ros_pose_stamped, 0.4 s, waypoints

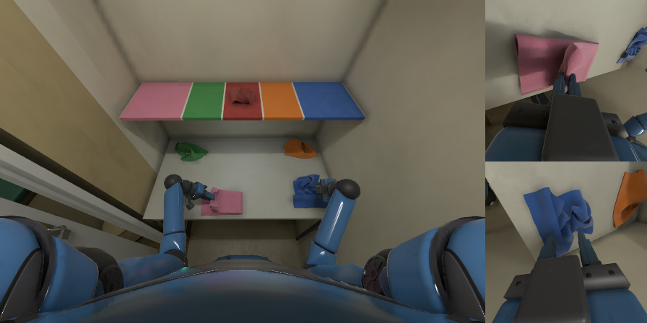R 451 -371 970, 42 0 -91, 91 0 42, 45. L 444 165 894, 2 -62 -79, 3 -79 62, 10. Base. Head 0 54. Camera 103 0 1697, 58 0 -81, 0 -100 0
right_pose: {position: {x: 0.4511, y: -0.3708, z: 0.9703}, orientation: {x: 0.692, y: 0.690, z: 0.152, w: 0.152}}
right_gripper: {position: 0.0453}
left_pose: {position: {x: 0.4441, y: 0.1645, z: 0.8938}, orientation: {x: 0.945, y: 0.016, z: 0.008, w: 0.327}}
left_gripper: {position: 0.0099}
base: {forward: 0.0000, left: 0.0000, turn_left: 0.000}
head: {pan: 0.001, tilt: 0.948}

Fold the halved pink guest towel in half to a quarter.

right_pose: {position: {x: 0.4511, y: -0.3710, z: 0.9702}, orientation: {x: 0.692, y: 0.690, z: 0.152, w: 0.152}}
left_pose: {position: {x: 0.4446, y: 0.1783, z: 0.8580}, orientation: {x: 0.940, y: 0.019, z: 0.008, w: 0.341}}
left_gripper: {position: 0.0077}
base: {forward: 0.0001, left: 0.0000, turn_left: 0.000}
